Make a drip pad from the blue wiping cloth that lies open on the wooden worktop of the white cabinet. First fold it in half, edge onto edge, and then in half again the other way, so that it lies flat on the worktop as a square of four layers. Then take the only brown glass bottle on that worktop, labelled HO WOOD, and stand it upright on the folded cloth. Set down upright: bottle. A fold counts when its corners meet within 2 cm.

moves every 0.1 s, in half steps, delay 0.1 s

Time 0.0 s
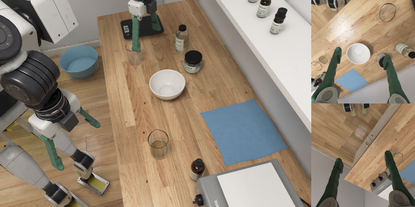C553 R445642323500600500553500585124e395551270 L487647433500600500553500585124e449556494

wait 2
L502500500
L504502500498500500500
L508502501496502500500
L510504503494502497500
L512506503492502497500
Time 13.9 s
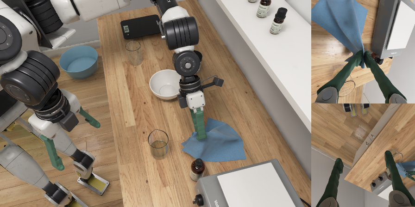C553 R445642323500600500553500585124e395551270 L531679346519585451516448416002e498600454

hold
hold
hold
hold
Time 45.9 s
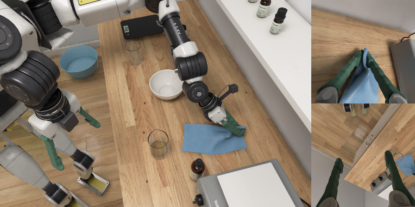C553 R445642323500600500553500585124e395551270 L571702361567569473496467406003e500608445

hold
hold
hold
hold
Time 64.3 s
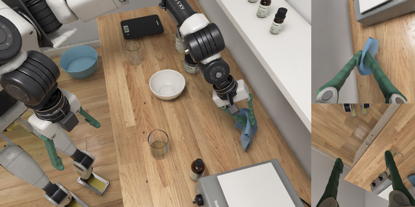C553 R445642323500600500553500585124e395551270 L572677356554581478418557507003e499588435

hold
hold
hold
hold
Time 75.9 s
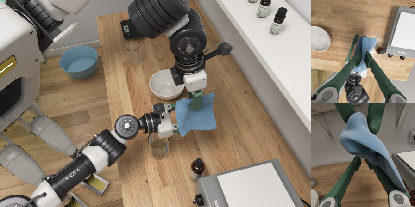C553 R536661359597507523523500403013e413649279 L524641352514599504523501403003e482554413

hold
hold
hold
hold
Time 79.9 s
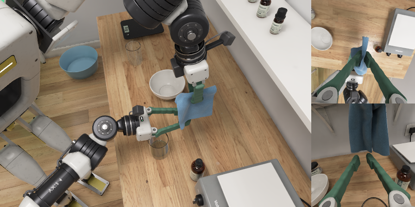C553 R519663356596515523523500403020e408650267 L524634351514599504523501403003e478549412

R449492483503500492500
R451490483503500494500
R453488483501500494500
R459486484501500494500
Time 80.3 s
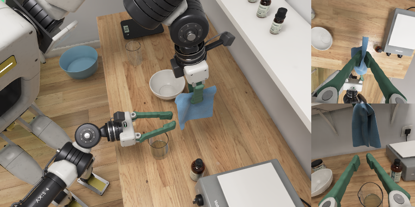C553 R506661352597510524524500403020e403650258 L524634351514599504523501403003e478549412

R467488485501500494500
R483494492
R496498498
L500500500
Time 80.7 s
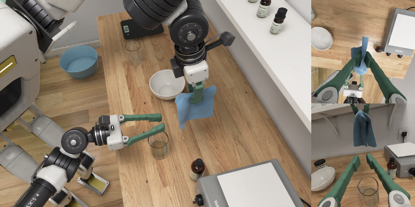C553 R500660349597507524524500403020e401650256 L524634351514599504523501403003e478549412

hold
hold
hold
hold
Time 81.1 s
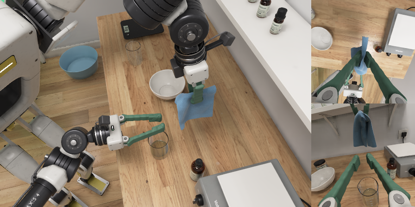C553 R500659349597507524524500403020e401650256 L524634351514599504523501403003e478549412

hold
hold
hold
hold
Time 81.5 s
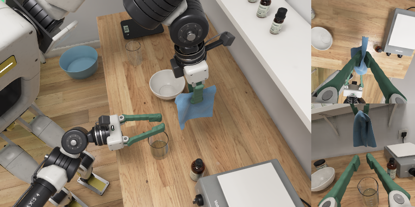C553 R500659349597507524524500403020e401650256 L524634351514599504523501403003e478549412

hold
hold
hold
hold
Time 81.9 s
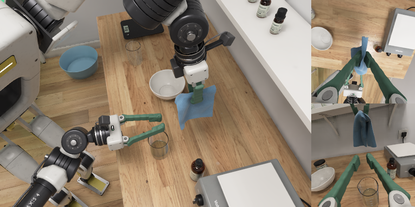C553 R500659349597507524524500403020e401650256 L524634351514599504523501403003e478549412

hold
hold
R500500498524502504540 L500498500
R500500498549502511540 L500494500
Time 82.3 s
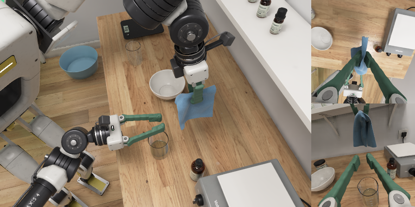C553 R500659349597507524524502403020e400652256 L524634351514599504523501403003e478549412

R500502496565504514540 L500492500
R501502494573504515540e471552507 L500490498
R501502494577504516540 L500490500
R503500494577502516537 L500490502
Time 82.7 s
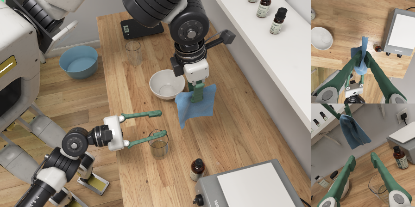C553 R500660348597506524518552416060e394664258 L524632351514599504523501403003e477548411

R505502494577504516500 L500490502
R505504494577504516500 L500492500
R504504496577504516500e472544523 L500492500
R505502494577504516500 L500490500
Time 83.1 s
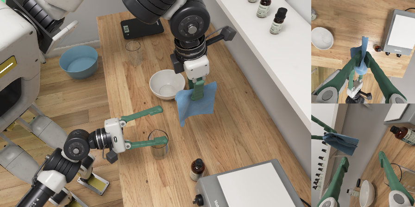C553 R501660347597503524507591460090e387675263 L524630351514599504523501403003e476547411

R505502494577504516500 L500492500
R503504494577502518500 L500492500
R503504494577502518500 L500490500
R505502492575502517500 L500490498
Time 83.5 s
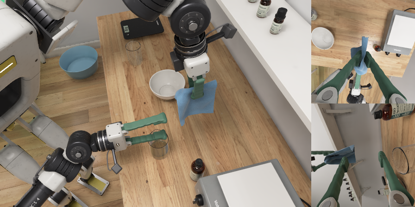C553 R502661346597502524493598518090e380684270 L524628351514599504523501403003e475547411

R505504494575502517500e477528528 L500492500
R505504494575502517500 L502492500
R507504495575502517500 L502492500
R507504495575502517500 L500492500
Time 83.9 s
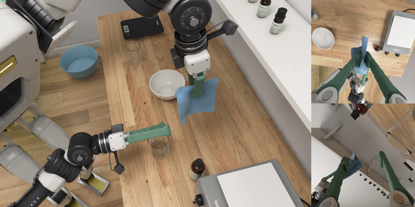C553 R503661345597502523483575564090e376689275 L524626351514599504523501403003e475546410

R505504494575502517500 L498492500
R505504494573500517500 L498492500
R506502497565500514500 L500492500
R506502497553502513500 L500492500
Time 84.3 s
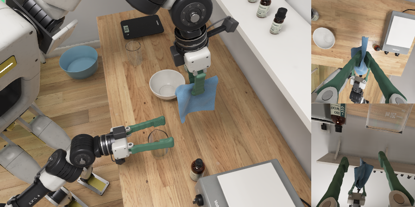C553 R504662344597502524477526594090e371695285 L524625351514599504523501403003e474545410

R502500498529502507500
R500500498510500503500
hold
hold
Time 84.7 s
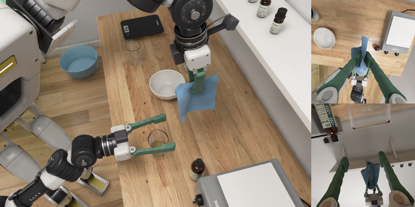C553 R505663343597502524476500597090e369697290 L524624351514599504523501403003e473545409

hold
hold
hold
hold
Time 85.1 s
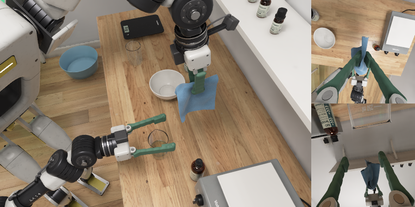C553 R505663343597503524476500597090e369697290 L524624351514599504523501403003e473545409

hold
hold
hold
hold
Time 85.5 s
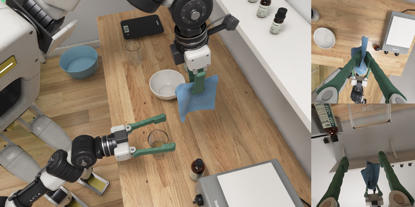C553 R505663343597502524476500597090e369697290 L524624351514599504523501403003e473545409

hold
hold
hold
hold
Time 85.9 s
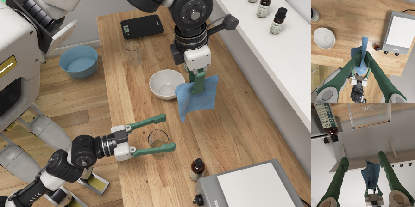C553 R505663343597502524476500597090e369697290 L524624351514599504523501403003e473545409

hold
hold
hold
hold
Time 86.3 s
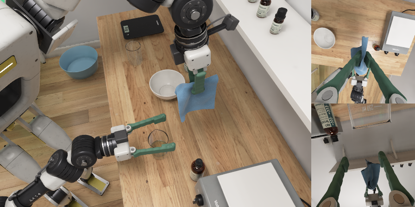C553 R505663343597502524476500597090e369697290 L524624351514599504523501403003e473545409

hold
L498500500498500502500
L481502504497500512500e495494510
L461504508493500527500e495492512
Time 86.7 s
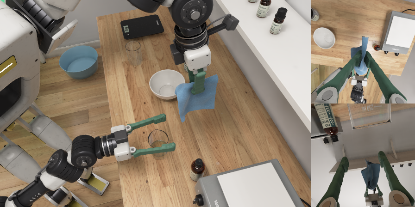C553 R505663343597502524476500597090e369697290 L523624351512599503523500403003e473545410

R500500500 L435504512490500545500e501498514
L414504516486500559500e510506517
L406504519483500567500e520514522
L405502523483500573500e523520528
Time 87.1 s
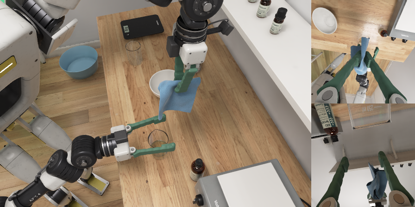C553 R505663343597502524476500597090e369697290 L507625354477597495523500403003e475545415

L403504523483500573500e532530541
L402502520483500573500e547548555
L407498521485500567500e554564566
L422502520486500557500e555578576
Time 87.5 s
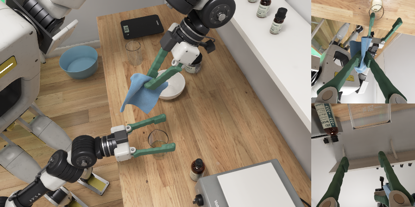C553 R505663343597502524476500597090e369697290 L486625359431571484523500403003e484555427

L452522513493500535500
L483534506
L496492500
L496450498
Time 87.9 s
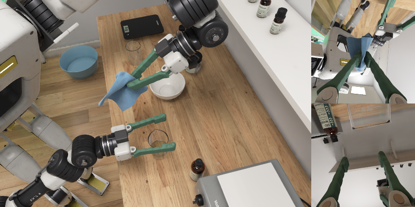C553 R505663343597503524476500597090e369697290 L478629361418554481523501403003e489564433

L496488496
L498544498
L504512502
L506454505
